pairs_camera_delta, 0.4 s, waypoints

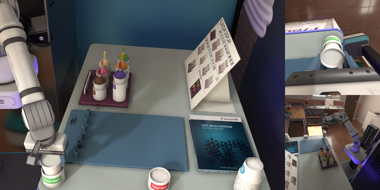R -280 204 1020, -5 68 73, -100 -7 0, 64. Camera 853, 6 -82 -57

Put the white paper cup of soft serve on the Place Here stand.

position x=+0 y=+0 z=+0 grip=+18
